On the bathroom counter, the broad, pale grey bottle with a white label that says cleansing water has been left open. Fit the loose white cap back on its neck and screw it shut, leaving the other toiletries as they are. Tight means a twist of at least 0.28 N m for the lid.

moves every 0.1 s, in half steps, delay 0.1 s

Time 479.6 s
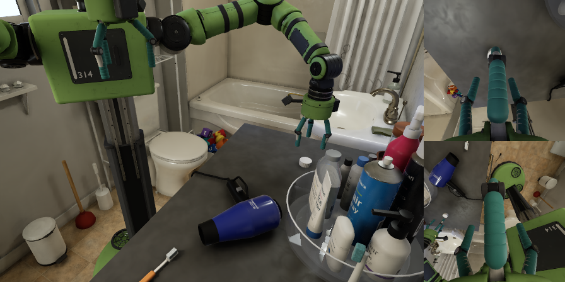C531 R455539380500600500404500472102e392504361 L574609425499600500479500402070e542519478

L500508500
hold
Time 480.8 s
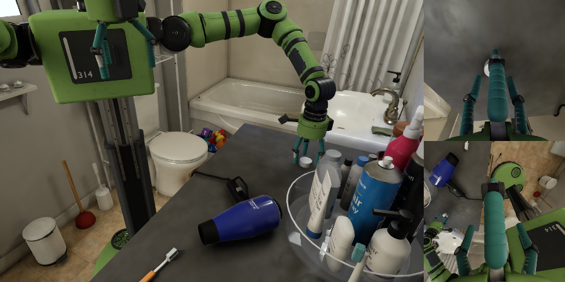C531 R456539380500600500404500472102e392504361 L573625425500600499481499402060e544528475

hold
L499500502500500500460
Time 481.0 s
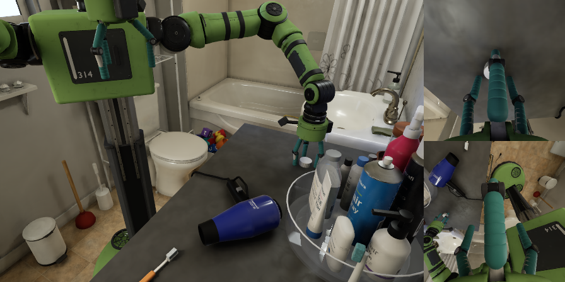C531 R455539380500600500404500472102e392504361 L573626425500600499481499402060e544529474

L500500500500500500460
L500500500500500500460
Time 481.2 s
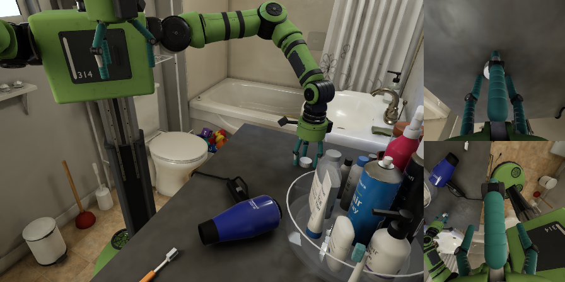C531 R455539380500600500404500472102e392504361 L573626425500600499481499402055e544529474

L500500500500500500462
hold
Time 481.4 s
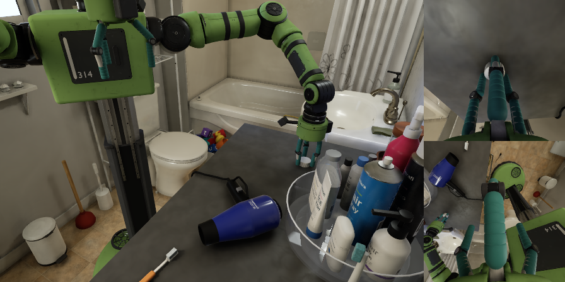C531 R455539380500600500404500472102e392504361 L573626425500600499481499402037e544529474

hold
hold
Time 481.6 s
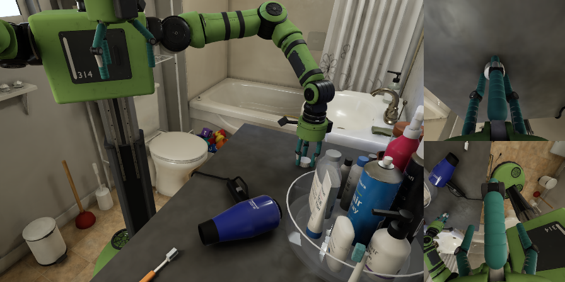C531 R455539380500600500404500472102e392504361 L573626425500600499481499402037e544529474

hold
L499482497500498500500
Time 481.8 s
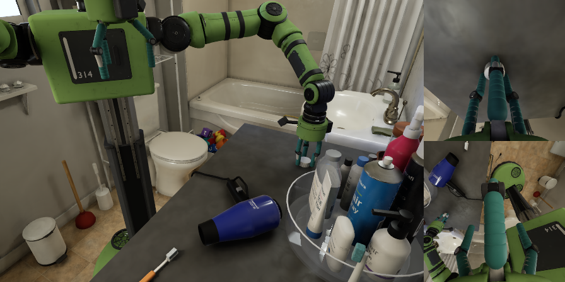C531 R455539380500600500404500472102e392504361 L573626425500600499481499402037e544529474

L499458494500496500500
L499424487500490500500
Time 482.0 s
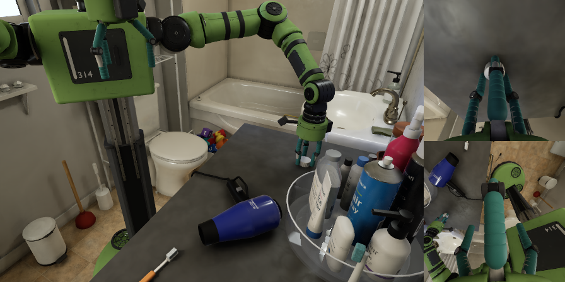C531 R455539380500600500404500472102e392504361 L573625425500600499481499402037e544528474

L495402482500482500500
L494392472500470500500
